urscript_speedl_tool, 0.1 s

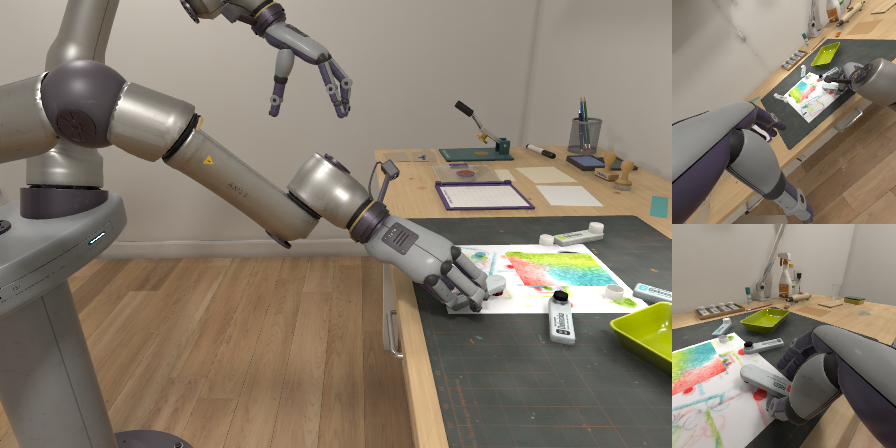R 167 343 557, 58 79 19, 48 -14 -87, 45, tips 17 21 137, 25 82 138, 5 83 138, -11 31 88. L -55 128 836, 0 100 0, -98 0 18, 106, tips 17 12 136, 28 -115 137, 5 -116 138, -18 -116 134. Camera 1130, -1 39 92, 100 3 0

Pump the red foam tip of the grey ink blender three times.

speedl(in_tool([0.077, 0.005, 0.048, -0.06, 0.10, 0.11]), a=5) # right
rq_move(148) # right
set_thumb([-0.011, -0.001, 0.000]) # right
set_index([0.000, 0.000, 0.000]) # right
set_middle([0.000, 0.000, 0.000]) # right
set_ring([0.000, 0.000, 0.000]) # right
speedl(in_tool([0.000, 0.000, 0.000, 0.00, 0.00, 0.00]), a=5) # left
rq_move(0) # left
set_thumb([0.000, 0.000, 0.000]) # left
set_index([0.000, 0.000, 0.000]) # left
set_middle([0.000, 0.000, 0.000]) # left
set_ring([0.000, 0.000, 0.000]) # left
